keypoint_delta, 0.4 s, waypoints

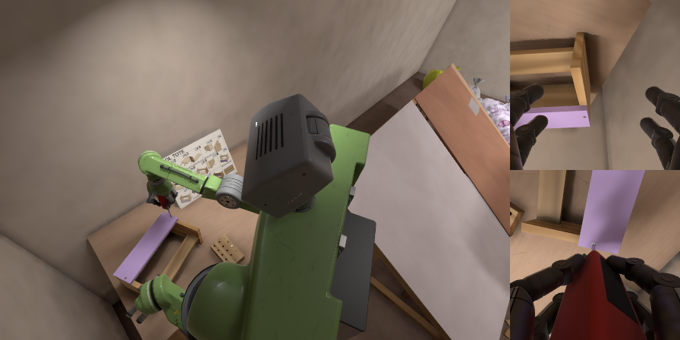R -360 871 605, -4 100 4, -99 -5 13, 18, tips 21 -16 144, 18 19 146, -18 16 145, -18 -16 145. L -336 916 232, -42 89 18, -45 -3 -89, 103, tips 19 59 147, 18 -60 147, -18 -60 147, -18 59 147. Base. Camera 1158, 3 74 68, 100 -3 0

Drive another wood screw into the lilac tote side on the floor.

R500517503492498496521501494t496532480i502450464m500454466r500547466 L499502505507501499495499493t500496500i500505500m500504500r500496500 B500500500
